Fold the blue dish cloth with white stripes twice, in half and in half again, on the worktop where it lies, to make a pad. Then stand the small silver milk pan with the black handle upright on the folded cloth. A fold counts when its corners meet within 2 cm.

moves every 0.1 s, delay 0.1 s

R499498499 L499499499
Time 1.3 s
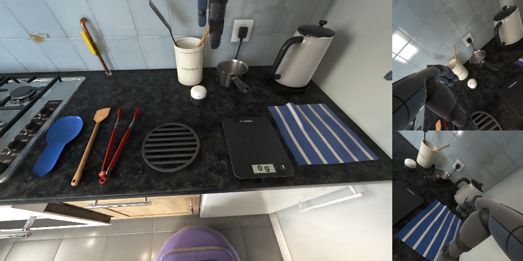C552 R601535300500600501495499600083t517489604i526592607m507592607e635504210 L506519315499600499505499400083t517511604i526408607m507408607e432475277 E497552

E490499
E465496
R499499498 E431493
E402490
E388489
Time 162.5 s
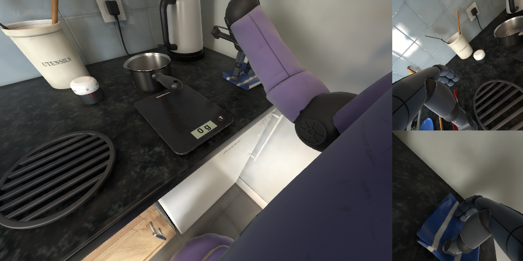C548 R540555372500600500573500568053t517506606i526575606m507575606e552535288 L429515273500600499565499424083t517511604i526408607m507408607e395459198 E460548

R494500500500487500500i500494500m500497500
R494500500500486500500i500494500m500496500
R493500499500486500500
R493500499500488500500m500497500
R496500499500492500500i500497500
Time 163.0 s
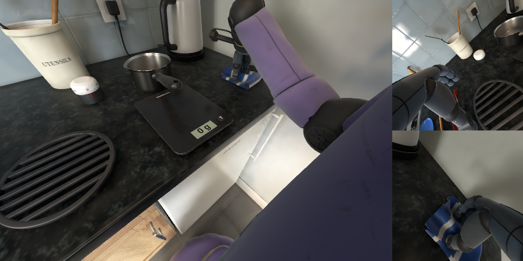C549 R537559371500600500554500584036t517515605i526567606m507567606e556540285 L430519273500600499564499423083t517511604i526408607m507408607e396463198 E460548

Rm500499500
Rm500499500
Rm500499500
R500499499
Rt500496501i500503501m500503501
Rt500490501i500510501m500510501e505499503
Rt500487500i500514500m500514500
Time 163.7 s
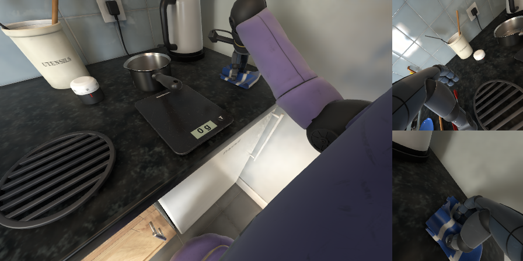C549 R536559371501600500548500588034t517515605i526564606m507564606e557540285 L430519273500600499564499423083t517511604i526408607m507408607e396463198 E460548

R502500499t500489500i500513500m500513500
Rt500491499i500509499m500509499
Ri500506499m500506499
Rt501495499
hold
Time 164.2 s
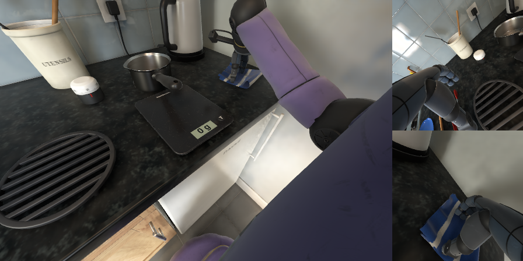C549 R536559371501600500548500588062t516501606i526580606m507580606e559540286 L430519273500600499564499423083t517511604i526408607m507408607e396463198 E460548

Ri500501500m500501500
R500498499t500499500e505499504
Rt500500501i500500501m500500501e506499504
R501498499t500505501i500497501m500498501
Rt500510501i500493501m500496501
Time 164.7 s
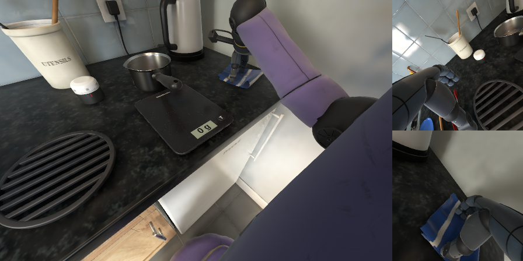C548 R535555372501600500548500588068t517498605i526582606m507582606e559536288 L429515273500600499565499424083t517511604i526408607m507408607e395459198 E460548

R501498499t500516500i500489500m500494500
Rt501520499i500485499m500492500
R500498499t500514499i500489499
R500497499i500491499m500494500
Ri500492499m500495499
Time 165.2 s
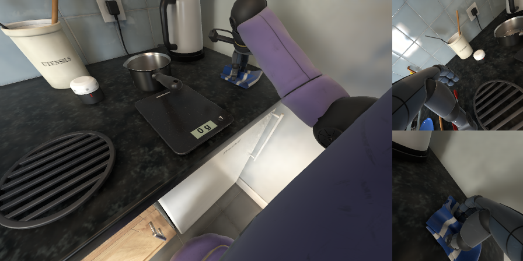C548 R535555372501600500548500588037t517518605i526571607m507571607e559536288 L429515273500600499565499424083t517511604i526408607m507408607e395459198 E460548

Rm500496500
Rt500499500m500497500
hold
Ri500498500
hold
Rt500499500i500500501
R501500499t500497500i500501500m500502500
Rt500496500i500502500
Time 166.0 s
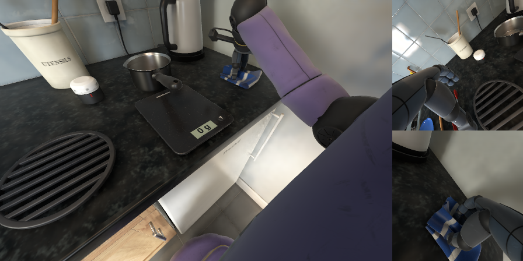C548 R535554372500600500548500588029t517519605i526564606m507564606e559536288 L429515273500600499565499424083t517511604i526408607m507408607e395459198 E460548

R500500499t500494500i500505500m500505500
hold
hold
hold
R501499499t500497500i500503500m500503500
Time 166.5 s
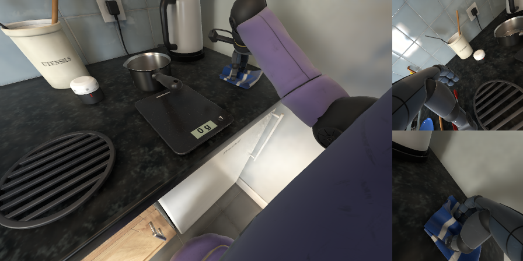C548 R535555372501600500548500588040t517512605i526569606m507569606e559536288 L429515273500600499565499424083t517511604i526408607m507408607e395459198 E460548

Ri500504500
hold
Ri500503501
Rt500496501i500505501m500503501
Rt500497500m500502500
hold
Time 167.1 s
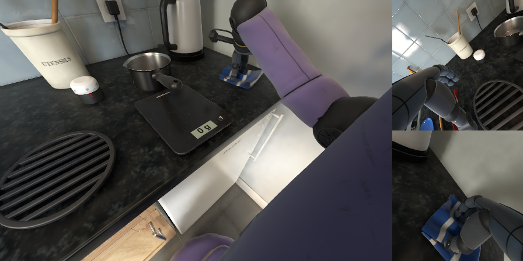C548 R535555372501600500548500588049t517508606i526573607m507573607e559536288 L429515273500600499565499424083t517511604i526408607m507408607e395459198 E460548

Rt500499500i500503500
Rt500497500i500505500m500502500
Rm500502500
Ri500505500m500502500
Rt500498500
Rt500495500i500505500m500501500
Rt500495500
Rt500495500i500503500
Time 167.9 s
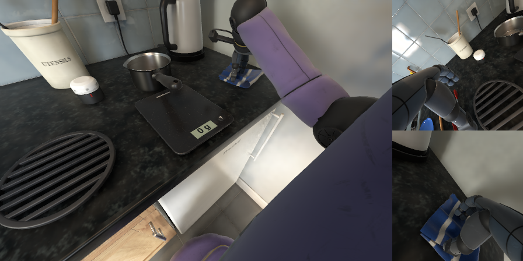C548 R535555372501600500548500588058t516505606i526578607m507578607e559536288 L429515273500600499565499424083t517511604i526408607m507408607e395459198 E460548

Rt501496500i500501500
Ri500500499
Rt500499500m500500499
Rt500506500i500497500m500499500
Rt500511500i500494500m500497500
Rt500512500i500492500m500496500
Rt500507500i500494500m500497500
